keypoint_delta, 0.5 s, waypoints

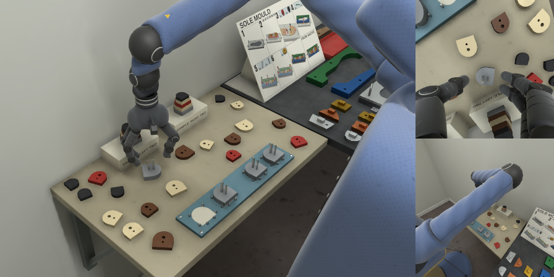R -153 880 1016, 0 100 -1, -97 0 -25, 65, tips 0 -44 177, 15 43 179, -15 43 178. Base. Camera 967, 1 63 78, 100 -1 0

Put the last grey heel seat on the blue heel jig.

R499565502502502501493500500t500500500i500501500m500501500 B500500500
